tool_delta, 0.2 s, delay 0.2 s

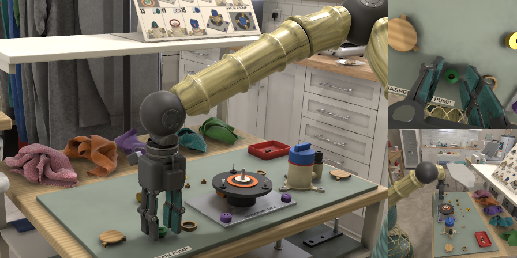R -48 494 934, 0 100 0, 81 0 59, 40. Camera 533, 1 30 95, 100 -3 0

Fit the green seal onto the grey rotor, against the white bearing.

R499500499500501500476
